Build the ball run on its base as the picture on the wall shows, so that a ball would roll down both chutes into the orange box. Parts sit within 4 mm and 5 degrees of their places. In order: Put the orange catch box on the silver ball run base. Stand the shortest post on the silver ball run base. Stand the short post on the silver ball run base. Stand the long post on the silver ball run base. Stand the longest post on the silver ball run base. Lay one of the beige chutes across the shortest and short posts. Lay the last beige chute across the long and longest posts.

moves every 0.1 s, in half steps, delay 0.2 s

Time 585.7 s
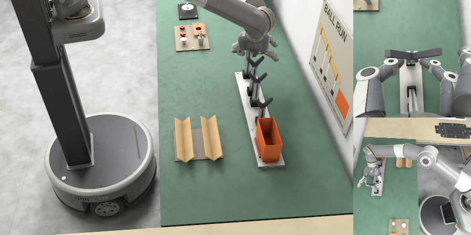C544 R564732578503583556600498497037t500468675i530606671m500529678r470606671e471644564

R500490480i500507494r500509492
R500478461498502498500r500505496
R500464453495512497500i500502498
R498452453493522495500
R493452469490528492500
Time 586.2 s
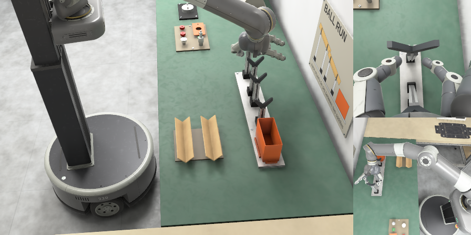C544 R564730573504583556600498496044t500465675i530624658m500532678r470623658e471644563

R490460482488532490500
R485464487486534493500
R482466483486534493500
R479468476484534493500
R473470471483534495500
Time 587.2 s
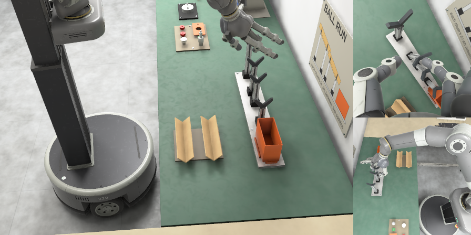C544 R555711555539590520580478444044t500465675i530624657m500532678r470625657e446602571

R429488435478528501500
R424492428476524503500
R422496430478520503500
R418502431478514503500
R417508434478510503500
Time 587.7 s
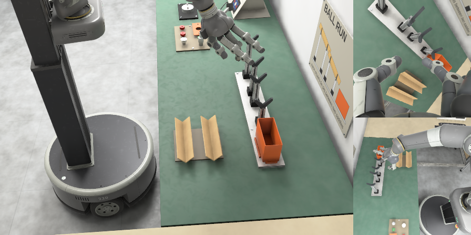C544 R537707537542590490561464429044t500465675i530624657m500532678r470625657e435590582

R415512436476508503500
R416516438476504503500
R416522438476498503500
R415528436476494503500
R414538440476488503500
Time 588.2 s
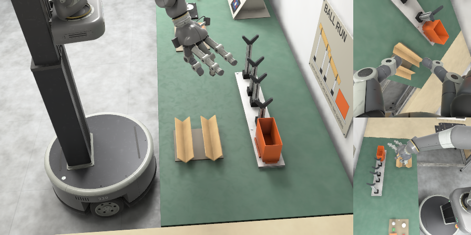C544 R514709519539586468555450433044t500465675i530624657m500532678r470625657e428585587

R417544446474482501500
R424550450473476497500
R436554460474472495500
R448558468478472494500
R458560476480470494500
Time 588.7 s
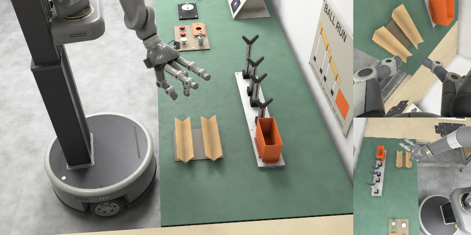C544 R492719502545577454563437455044t500465675i530624657m500532678r470625657e423586578

R466562483480468492500
R473564487481468490500
R480564490483470489500
R486562493485470489500
R491550496488476492500
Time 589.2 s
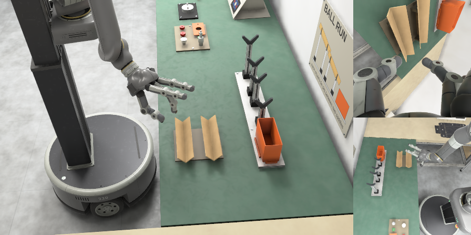C544 R481734496561566455567428485044t500465675i530624657m500532678r470625657e423598555

R493536497492484493500
R498518500
R500504500
R500498500500500500500
hold
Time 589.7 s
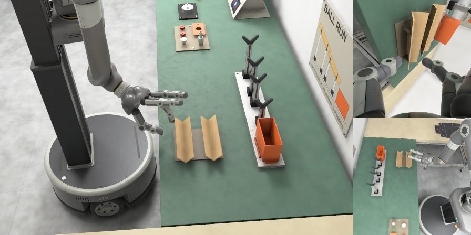C544 R479747495574556463562422508044t500465675i530624657m500532678r470625657e422612540

R502502498t500503500m500496500
R511510492t500504500m500495500
R522520487m500495500
R527524484t500504500m500495500
R528526486t500504500m500495500
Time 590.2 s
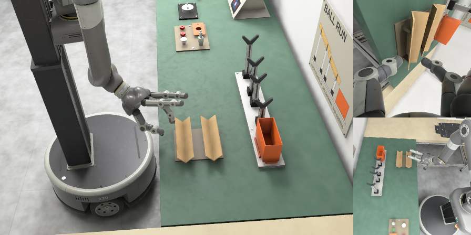C544 R480748495574556463562422508039t500467675i530624657m500530678r470625657e422613539

R524522487m500495500
R522520487t500504501m500495500
R518518490t500504501m500495500
R517516492t500504500m500495500
R513512493t500505500m500495500
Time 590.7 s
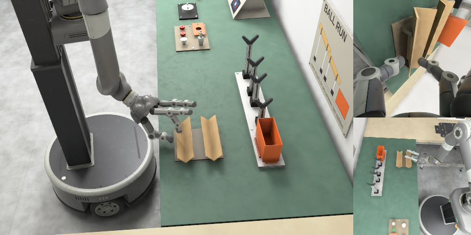C544 R487754490575556463562422508027t500472675i530624657m500522678r470625657e427620536

R509510494t500505500m500495500
Rt500505500m500495500
Rt500505500m500495500
Rt500505500m500495500
Rt500505500m500495500
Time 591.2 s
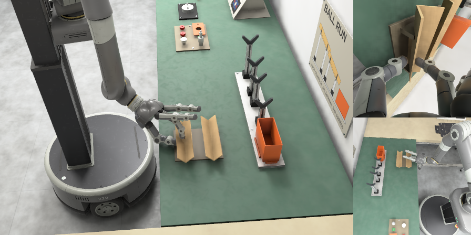C544 R490758489574556463562422508014t500478676i530624657m500516678r470625657e429623535

Rt500505500m500495500
R500500500t500505500m500499500
Rt500505500m500500499
Rt500505500
Rt500504498i500499501m500490496
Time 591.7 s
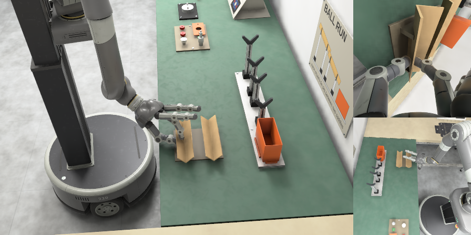C544 R490757489574556463562422508001t500486676i530624657m500510679r470625657e429623535

Rt500511494i500494505m500477489r500496503
Rt500518490i500493506m500466482r500493506
Rt500520489i500492506m500466481r500493506
R498496500i500492506r500492506
R498478500i500492506r500492506
R500452500i500492505r500492506
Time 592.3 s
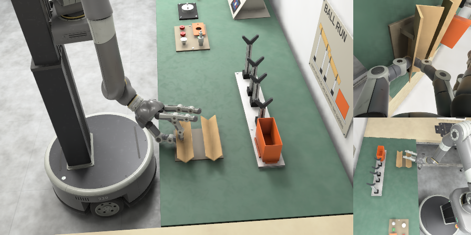C544 R490758489574556463562422508000t500489675i530616664m500508678r470618663e429623535

R507424503502500500500i500492505r500492505
R518406508504500501500i500492505r500494504
R536404517506500501500i500492505m500468481
R552412526508500500500i500491504r500496502
R568422531506500501500i500494503r500498501
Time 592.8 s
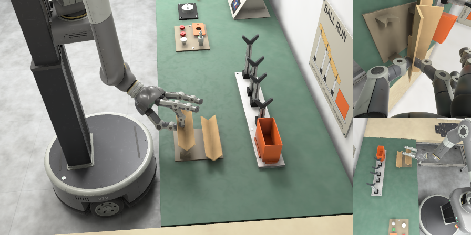C544 R493739490574557464562422506000t500488675i530604672m500508677r470606671e426610543

R579432535506500501500i500495502r500498501
R586446539506498501500r500497501
R591456542506498501500
R593464544506500499500r500497501
R595470545506500499500r500496502
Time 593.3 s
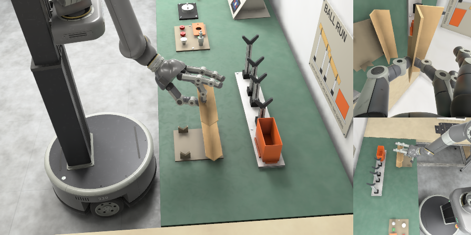C544 R513721499574559468563422501000t500488675i530595676m500508677r470601674e426597559

R595480545506500501500r500495502
R595488545506500501500
R598496547506500501500
R598506547506500499500
R591522542506500499500
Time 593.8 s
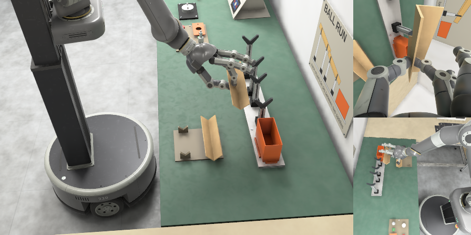C544 R540715512574562472563423496000t500488675i530595676m500508677r470595676e435597566

R579534537506500501500
R552540526506500501500
R525536513506500499500
R506522501
hold
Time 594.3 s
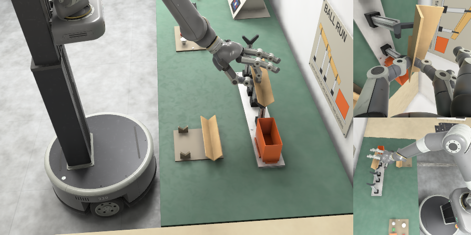C544 R560722522573564476564423491000t500488675i530595676m500508677r470595676e449606568

hold
hold
R500508502
R500518502500500498500
R500522502
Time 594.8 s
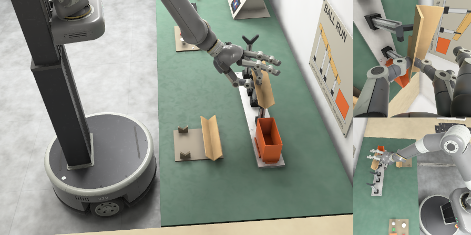C544 R561725522574563477563423490000t500488675i530595676m500508677r470595676e450608567

R498522500
R500516500
R500512500
R500508500
hold
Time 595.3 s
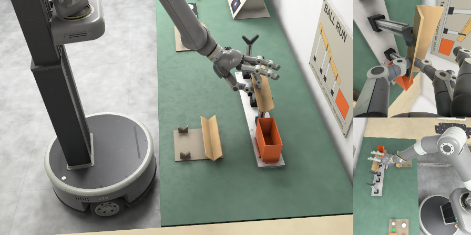C544 R561730522574563477562423490000t500488675i530595676m500508677r470595676e453611567

hold
R500500500t500510495m500483492
R500498500t500499500m500499500
Rt500499500m500501500
Rt500498500m500502500
Rt500497500m500503500
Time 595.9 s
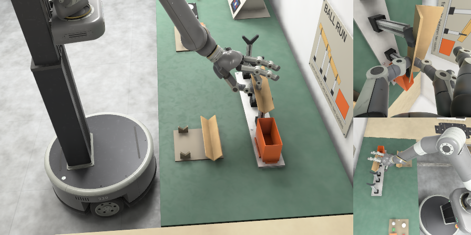C544 R561731522574563476562423490000t500487675i530595676m500510678r470595676e453611567

Rt500492500i500508496m500509500r500509496
Rt500489500i500517491m500512500r500517491
Rt500492500i500517490m500509500r500517490
Ri500516489r500516489
Ri500514490r500514490
R496498501t500496500m500504500r500510492
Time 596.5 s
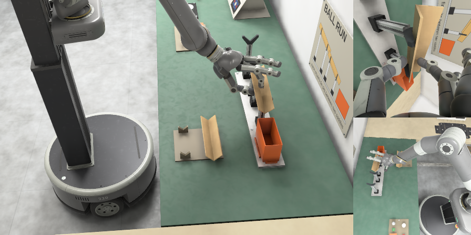C544 R561731522574563476562423490020t500477676i530609669m500521678r470609669e453611567

R487486505t500494500i500506495m500506500r500506495
R473470508
R457450507497498496500
R442442498495494495500i500503497
R433458471495492495500
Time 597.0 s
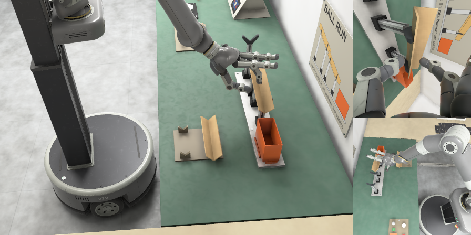C544 R557726523575562476562422491033t500471676i530622659m500527678r470624657e451608568

R425482444495490495500i500504496
R421500435497488496500e441498445
R421510435500488498500i500504496
R420518439502490498500i500503497
R419526437504490497500
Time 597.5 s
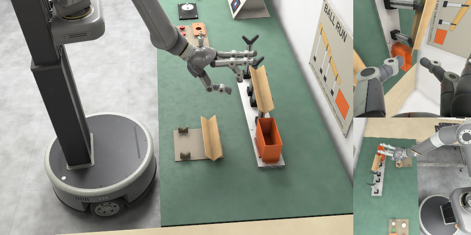C544 R537719512579558480559419500035t500470676i530622660m500528678r470625657e435600561

R420532441504490499500i500503497
R421540445504490501500
R424548450507488503500
R429558454509486502500i500503497
R443568461509486504500
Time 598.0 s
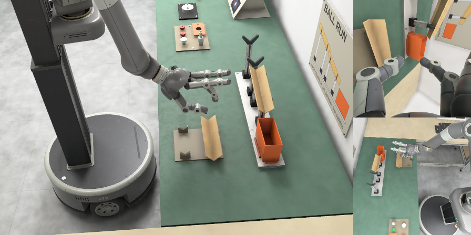C544 R515728497581558489559419503035t500470676i530621660m500528678r470625657e422605546

R457572472509488504500
R474562485509492504500i500503497
R488544492507494503500
R498522498i500503497
R500506500500500502500i500503497
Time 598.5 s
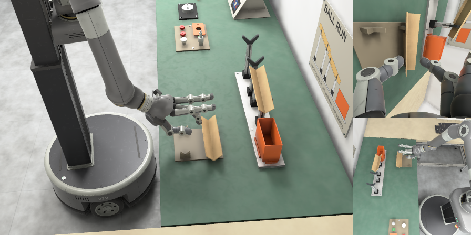C544 R503745489579561503561421503035t500470676i530619662m500528678r470625657e418619533

Ri500503497
Ri500503497
R502502500t500504500i500508493m500496500
R515514501m500495500
R527526503t500504500m500495500
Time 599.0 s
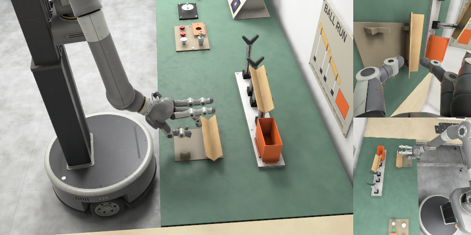C544 R503747489579561504561421503034t500470676i530616664m500528678r470625657e419621532

R533532501t500504500m500495500
R533532499t500504500i500503497m500495500
R529526502t500504500m500495500
R523520503t500504500m500495500
R516516501t500504500m500495500
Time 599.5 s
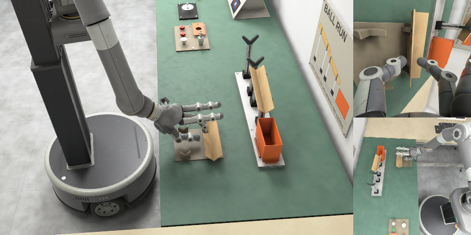C544 R509753489579561504561421503022t500476676i530622659m500521678r470625657e424628530

R512512500t500504500m500495500
R508506500t500504501m500495500
R502502502t500504501m500495500
Rt500505500m500494500
Rt500506500m500495500
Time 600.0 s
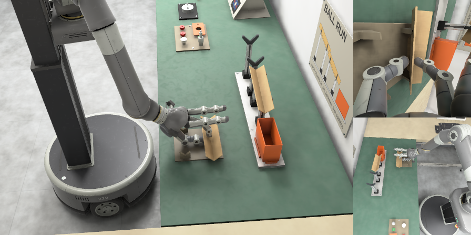C544 R514757489579561504561421503008t500482676i530621660m500513678r470625657e427632529

Rt500506500m500499500
Rt500505500m500500499
Rt500504498i500503497m500490496r500499501
Rt500511494i500500499m500477489r500495504
Rt500519490i500496503m500466481r500493506
Rt500521489i500494505m500466480r500492506
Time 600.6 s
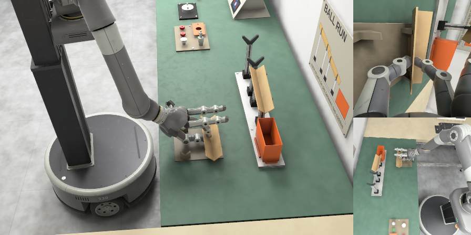C544 R514757489579561504561421503000t500488676i530621661m500510679r470625657e426632529

Rt500521489i500495504m500466480r500492506
Ri500496503r500492506
R498496500r500492505
R498480500i500497502r500492505
R500458502r500492505
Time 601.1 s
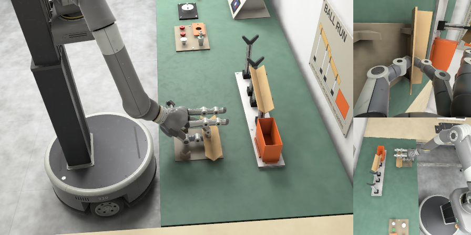C544 R514757489579561504561421503000t500488675i530611668m500508678r470613666e427632529

R503430505502500500500r500492505
R506410509504500499500i500499500r500492504
R512404518504500501500
R519406531504498501500i500497502r500496502
R528414545506498501500i500494503r500496502
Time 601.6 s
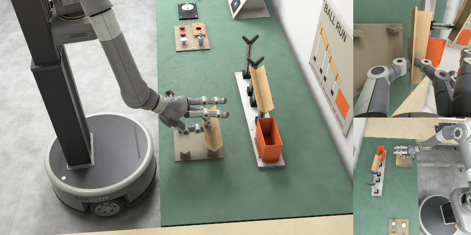C544 R514743490579561504561421501000t500488675i530608670m500508678r470600674e425621534

R532420555506500501500
R537428562506500499500
R541436569504498499500i500496502r500499500e497456546
R544446575504498501500i500495502
R545452578506500501500
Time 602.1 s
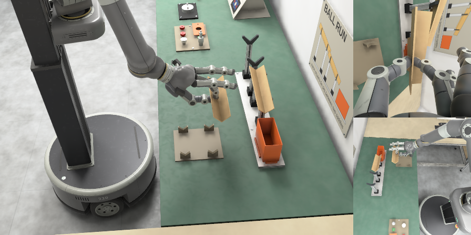C544 R522720503579561507561421498000t500488675i530601674m500508678r470595676e425604549

R547458580506500499500i500496501
R548464582504498499500
R550470584504498501500
R551476585504500501500
R551482587506500499500
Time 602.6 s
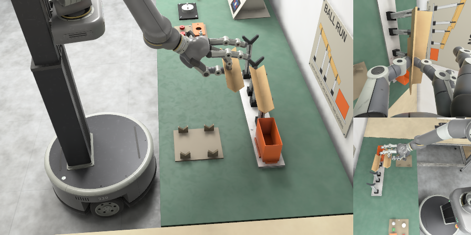C544 R535707525579561510562421495000t500488675i530594676m500508678r470594676e426595561

R551488587506500499500
R551496585506500501500
R551504587506500501500
R547518580506500501500
R543530571506500501500
